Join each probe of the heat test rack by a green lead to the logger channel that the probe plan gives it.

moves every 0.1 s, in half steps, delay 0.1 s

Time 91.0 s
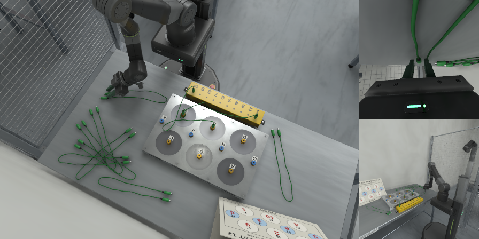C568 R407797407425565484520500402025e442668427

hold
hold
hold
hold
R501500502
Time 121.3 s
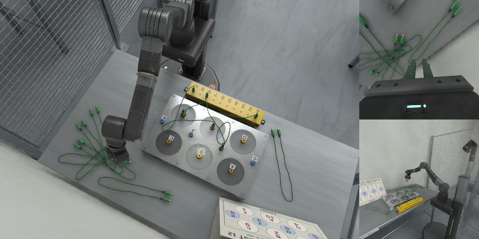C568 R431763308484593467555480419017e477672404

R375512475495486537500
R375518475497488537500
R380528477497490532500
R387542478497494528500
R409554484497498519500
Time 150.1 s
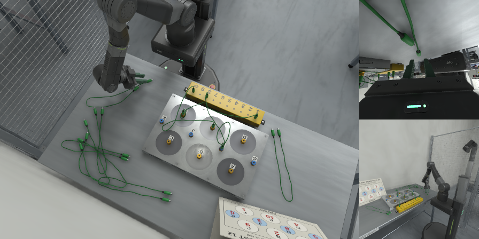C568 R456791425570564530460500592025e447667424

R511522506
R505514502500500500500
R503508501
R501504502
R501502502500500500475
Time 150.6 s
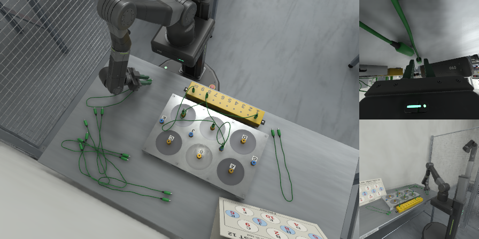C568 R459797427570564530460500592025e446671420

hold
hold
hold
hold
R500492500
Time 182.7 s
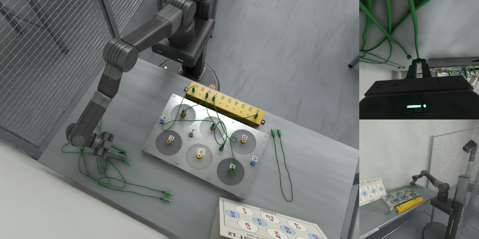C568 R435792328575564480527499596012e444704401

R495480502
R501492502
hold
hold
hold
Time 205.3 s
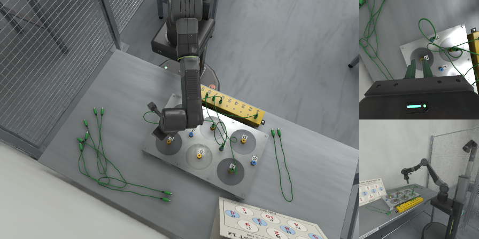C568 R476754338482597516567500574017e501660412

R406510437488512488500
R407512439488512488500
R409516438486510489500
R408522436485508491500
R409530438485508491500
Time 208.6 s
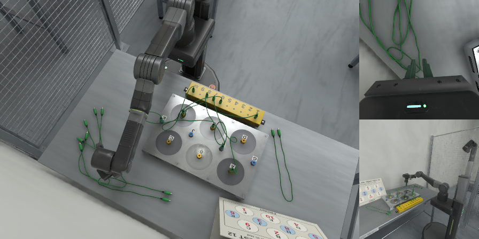C568 R431790306500600500580500561017e471709387

R501528502
R501514502
R501510502
R501504502
R499500503500500500483
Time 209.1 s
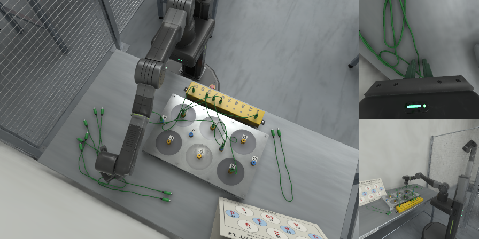C568 R432799306500600500581500559017e471714386

hold
hold
R501498502
hold
hold
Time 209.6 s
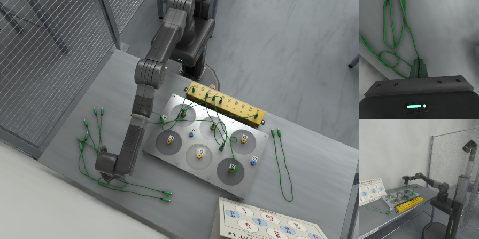C568 R432799306500600500581500559002e471714386

hold
R500492504
R500482504
R499464507
R495450513498500501500
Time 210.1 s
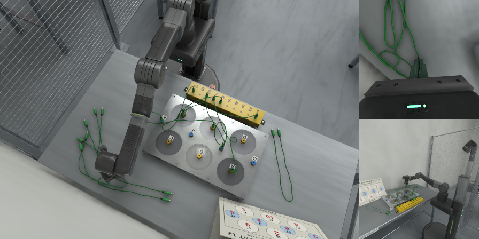C568 R432797306500600500581500559002e471713386

R485428526495500502500
R479412540491500504500
R474406549485500507500
R471410552482500508500
R471412552478500510500
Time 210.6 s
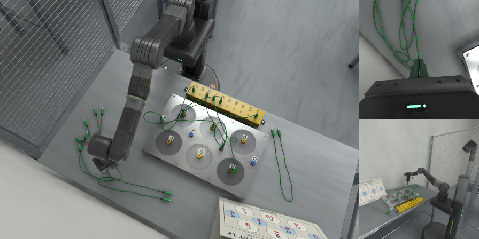C568 R427778314497600493581507559002e471688395

R472410550476500511500
R473404543473500514500
R477398532472500517500
R482394523472500515500
R486392517473502514500
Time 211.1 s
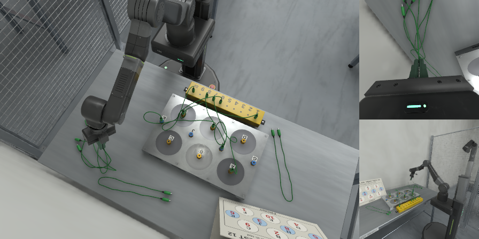C568 R420752325485594469578531554002e473660417

R488390512475502513500
R493390508481500511500
R496392506488500508500
R498392505494500505500
R500392504
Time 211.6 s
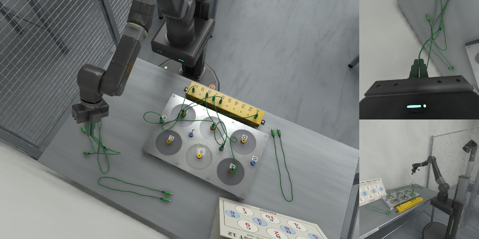C568 R417719328474583451574550545002e479645435

R500392504
R500392504
R499394503
R501404502
R501416502
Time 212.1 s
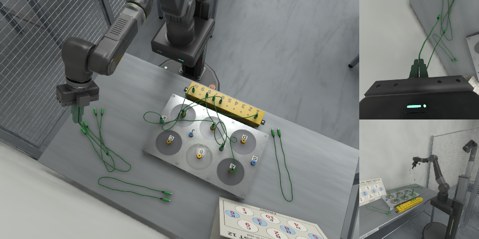C568 R417692329474583450574550545002e480643437

R501430502
R501444502
R501458502
R501468502
R501478502
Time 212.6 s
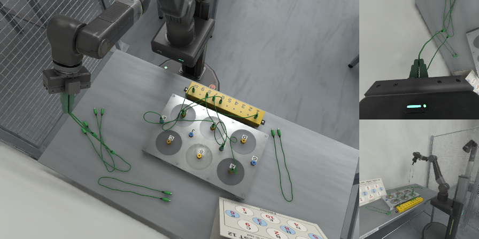C568 R417674329474583450574550545002e479644436

R501488502
hold
hold
hold
hold
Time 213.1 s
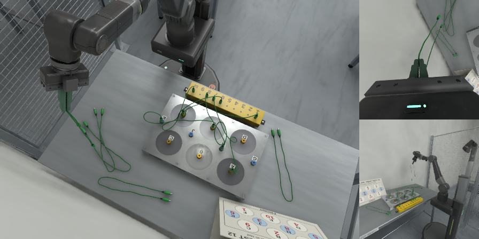C568 R417672329474583450574550545002e479645435

hold
R502496504
hold
hold
hold
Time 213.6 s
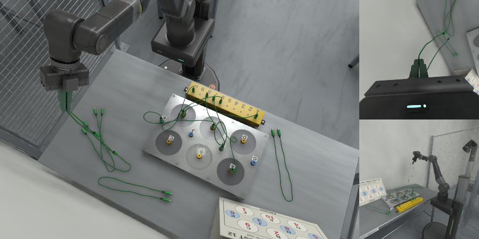C568 R417671329474583450574550545002e479645435

hold
hold
hold
hold
hold
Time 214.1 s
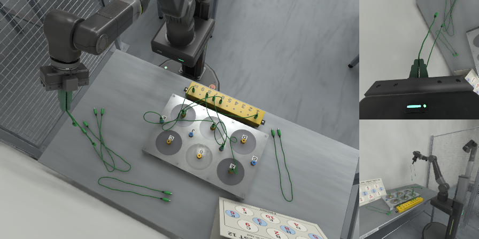C568 R417671329474583450574550545002e479645435

hold
hold
hold
hold
hold
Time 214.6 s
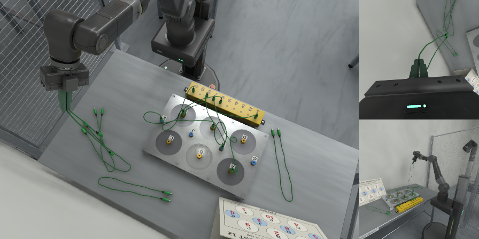C568 R417671329474583450574550545002e479645435

hold
hold
hold
hold
hold
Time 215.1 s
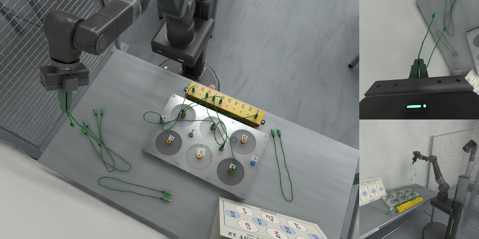C568 R417671329474583450574550545002e479645435

hold
hold
hold
hold
hold
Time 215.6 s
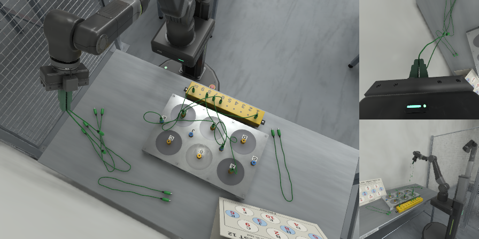C568 R417671329474583450574550545002e479645435

hold
hold
hold
hold
hold
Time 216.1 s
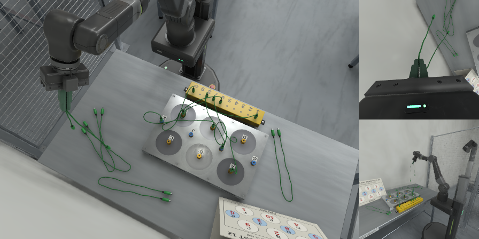C568 R417671329474583450574550545002e479645435

hold
hold
hold
hold
hold
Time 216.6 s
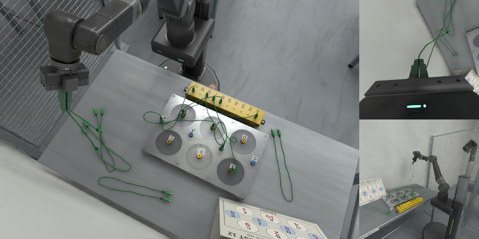C568 R417671329474583450574550545002e479645435

hold
hold
hold
hold
hold
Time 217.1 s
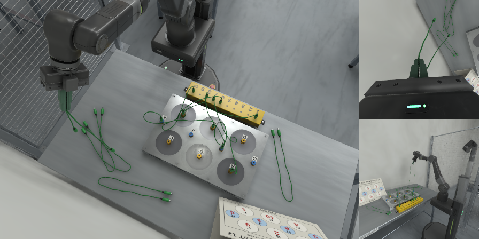C568 R417671329474583450574550545002e479645435

hold
hold
hold
hold
hold
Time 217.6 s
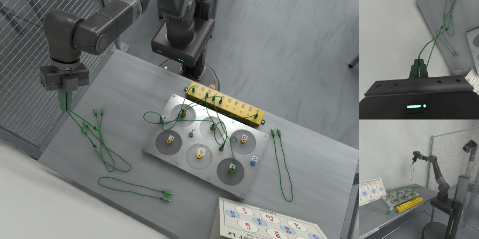C568 R417671329474583450574550545002e479645435

hold
hold
hold
hold
hold
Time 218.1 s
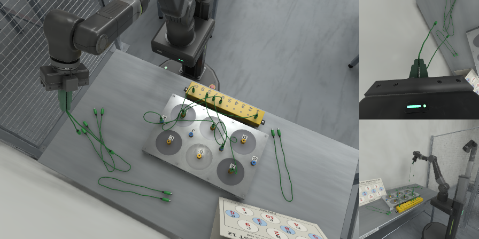C568 R417671329474583450574550545002e479645435

hold
hold
hold
hold
hold
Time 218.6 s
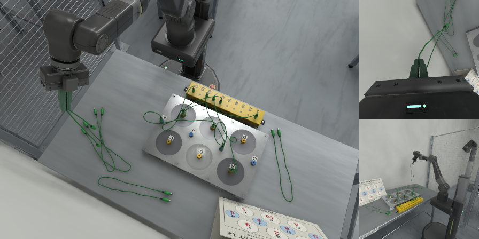C568 R417671329474583450574550545002e479645435

hold
hold
hold
hold
hold
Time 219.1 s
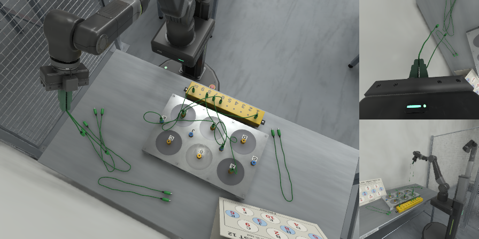C568 R417671329474583450574550545002e479645435

hold
hold
hold
hold
R510504509
